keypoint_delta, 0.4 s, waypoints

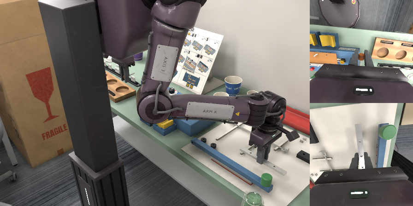R 313 718 793, 0 100 0, -77 0 -64, 16. L -168 633 1255, 0 100 -1, -64 0 77, 17. Base. Camera 779, -3 52 85, 100 6 0

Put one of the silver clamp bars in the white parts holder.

R507532491490499489514499508 L500500500511500487489500512
